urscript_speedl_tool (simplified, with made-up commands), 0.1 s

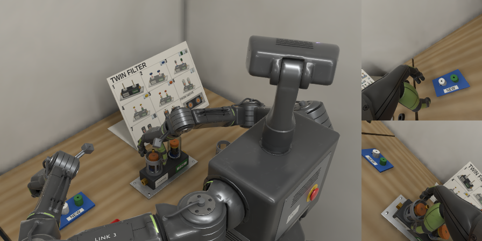R -87 924 963, 0 100 0, -83 0 56, 68, tips 15 5 124, 24 88 125, 6 88 125, -10 40 66, -22 39 60. L -366 892 762, 0 100 0, 84 0 -55, 47, tips 15 -16 124, 24 -78 125, 6 -77 125, -10 -40 66, -22 -39 60. Base. Camera 1862, 0 62 78, 100 -1 0

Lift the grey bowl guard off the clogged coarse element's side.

right: speedl(in_tool([0.000, 0.000, 0.000, 0.00, 0.00, 0.00]), a=5)
right: rq_move(119)
right: set_thumb([-0.001, 0.123, -0.001])
right: set_index([0.000, -0.118, 0.000])
right: set_middle([0.000, -0.122, -0.002])
right: set_ring([0.000, 0.000, 0.000])
right: set_little([0.000, 0.000, 0.000])
left: speedl(in_tool([0.000, 0.000, 0.000, 0.00, 0.00, 0.00]), a=5)
left: rq_move(130)
left: set_thumb([0.000, 0.000, 0.000])
left: set_index([0.000, 0.000, 0.000])
left: set_middle([0.000, 0.000, 0.000])
left: set_ring([0.000, 0.000, 0.000])
left: set_little([0.000, 0.000, 0.000])
set_base([0.000, 0.000, 0.00])
